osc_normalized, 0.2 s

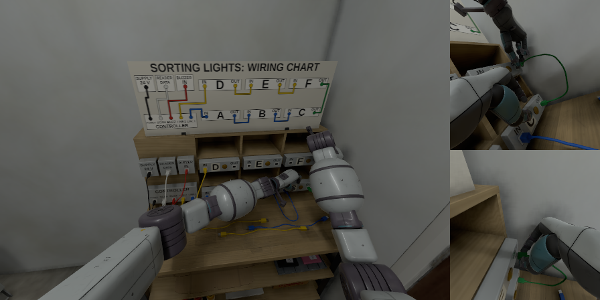R 863 -489 233, 50 -1 -87, 3 -100 3, 0, tips 22 43 153, 28 72 155, 9 54 82. L 840 -376 110, 41 -56 -73, -39 61 -69, 11, tips 22 -36 153, 24 -80 155, 9 -55 93. Base. Head 0 29. Camera 157 -1 694, 88 0 -48, 0 -100 0

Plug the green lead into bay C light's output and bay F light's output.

[0.000, 0.000, 0.000, 0.000, 0.000, 0.000, 1.00, 0.000, 0.000, 0.000, 0.000, 0.000, 0.000, 0.000, 0.004, -0.007, 0.000, 0.000, 0.000, 0.000, 0.000, 0.000, 0.82, 0.000, 0.000, 0.000, 0.000, 0.000, 0.000, 0.000, 0.000, 0.000, 0.000, 0.000, 0.000, 0.000, 0.000]
